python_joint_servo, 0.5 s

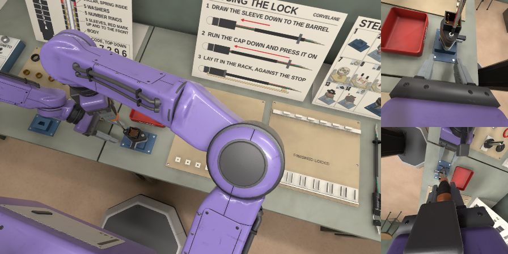R joints 123 8 79 95 -28 -97 -12, 393 71 238, 0 2 -100, 84 55 1, 30. L joints 128 41 14 124 42 -24 45, 392 112 34, 6 -76 -64, -100 -8 0, 50. Torso joints 708. Base. Camera 218 -217 787, 34 13 -93, 34 -94 0
right.servo_j([2.142, 0.144, 1.373, 1.659, -0.492, -1.699, -0.212])
right.gripper.move(0.030)
left.servo_j([2.239, 0.715, 0.240, 2.167, 0.729, -0.425, 0.781])
left.gripper.move(0.050)
torso.move(0.708)
base.move(0.000, 0.000, 0.000)

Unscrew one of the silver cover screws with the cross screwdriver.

right.servo_j([2.453, 0.028, 1.090, 1.656, -0.259, -1.438, 0.823])
right.gripper.move(0.000)
left.servo_j([2.242, 0.715, 0.239, 2.168, 0.728, -0.425, 0.782])
